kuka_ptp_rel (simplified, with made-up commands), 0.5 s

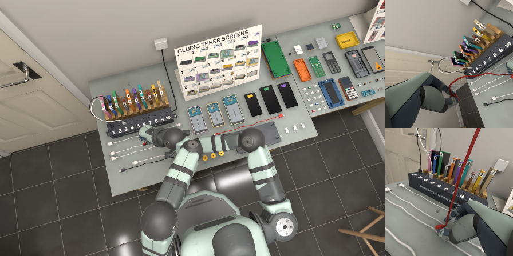R joints 103 4 51 93 19 26 3, 526 113 41, -3 55 -84, 100 5 0, 9, tips 13 24 105, 13 55 105, 5 37 62, -8 34 55. L joints 157 -9 36 96 69 -35 2, 482 156 312, -19 36 -91, -88 -47 0, 0, tips 12 -32 104, 14 -47 105, 6 -38 52, -8 -36 47. Torso joints 695. Base. Camera 243 69 1253, 25 -9 -96, -28 -96 2

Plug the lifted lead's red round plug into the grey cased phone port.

R: GRIP(0.0)
R: SET_thumb({thumb_x 1.1, thumb_y 7.4, thumb_z 0.1})
R: SET_index({index_x 1.1, index_y -7.4, index_z 0.2})
